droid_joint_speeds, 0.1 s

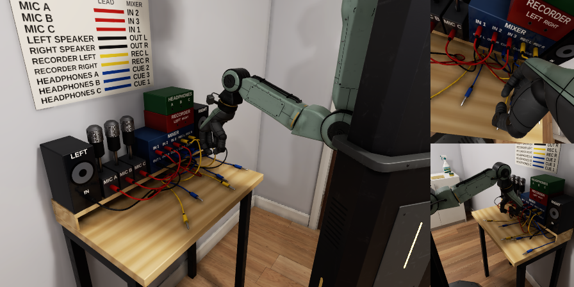R joints -35 -9 118 3 -91 16, 350 239 137, -36 -1 -93, 86 37 -34, 4, tips 23 39 129, 24 74 130, 8 52 89, -14 48 80. Torso joints 789. Base. Camera -464 469 539, 88 -25 -39, -27 -96 2

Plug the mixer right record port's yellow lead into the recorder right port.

[0.22, -0.02, -0.16, 0.32, 0.16, -1.54, 0.96, 0.000, 0.000, 0.000, 0.000, 0.000, 0.000, 0.000, 0.000, 0.000, 0.000, 0.000, 0.000, 0.000, 0.000, 0.000, 0.00]
